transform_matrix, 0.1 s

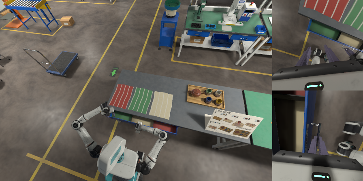R 430 -77 711, 15 0 -99, -99 1 -15, 10. L 430 252 966, 0 -1 -100, 48 -88 0, 60. Base. Camera 85 -253 2284, 48 21 -85, 27 -96 -8
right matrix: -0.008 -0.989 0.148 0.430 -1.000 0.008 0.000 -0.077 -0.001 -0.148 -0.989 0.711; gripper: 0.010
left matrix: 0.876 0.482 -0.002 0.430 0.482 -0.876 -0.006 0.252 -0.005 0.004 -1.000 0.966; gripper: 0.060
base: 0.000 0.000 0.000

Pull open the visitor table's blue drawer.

right matrix: -0.009 -0.990 0.140 0.422 -1.000 0.009 0.001 -0.076 -0.002 -0.140 -0.990 0.710; gripper: 0.000
left matrix: 0.876 0.482 -0.002 0.429 0.482 -0.876 -0.006 0.252 -0.005 0.004 -1.000 0.966
